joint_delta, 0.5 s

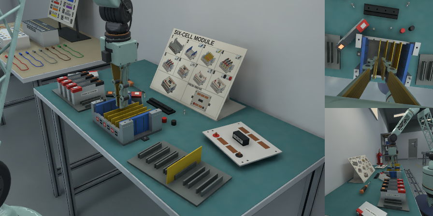R joints 62 23 117 0 40 26, 325 -564 99, 0 0 -100, -100 -3 0, 13. Torso joints 10. Camera -680 3 668, 71 -53 -46, -60 -80 0

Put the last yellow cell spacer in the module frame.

R581459535500508399511
